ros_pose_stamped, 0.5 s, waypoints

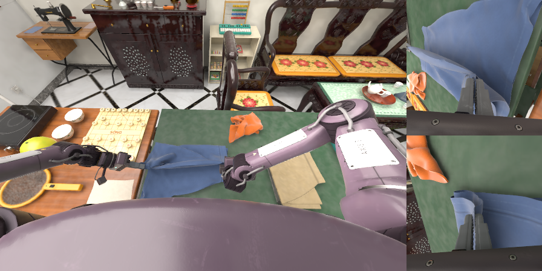R 387 -107 849, 65 0 -76, -76 1 -65, 3. L 338 314 878, 8 -70 -71, -4 71 -70, 2. Base. Head 2 58. Camera 124 5 1519, 53 2 -85, 4 -100 0
right_pose: {position: {x: 0.3874, y: -0.1074, z: 0.8488}, orientation: {x: -0.661, y: 0.666, z: -0.245, w: 0.245}}
right_gripper: {position: 0.0031}
left_pose: {position: {x: 0.3382, y: 0.3137, z: 0.8778}, orientation: {x: -0.033, y: 0.924, z: -0.379, w: 0.032}}
left_gripper: {position: 0.0024}
base: {forward: 0.0000, left: 0.0000, turn_left: 0.000}
head: {pan: 0.037, tilt: 1.004}

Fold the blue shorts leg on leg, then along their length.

right_pose: {position: {x: 0.3474, y: -0.1088, z: 0.8188}, orientation: {x: -0.658, y: 0.663, z: -0.252, w: 0.254}}
right_gripper: {position: 0.0010}
left_pose: {position: {x: 0.2779, y: 0.3214, z: 0.8378}, orientation: {x: -0.012, y: 0.930, z: -0.365, w: 0.031}}
left_gripper: {position: 0.0009}
base: {forward: -0.0001, left: 0.0005, turn_left: 0.001}
head: {pan: 0.038, tilt: 1.004}
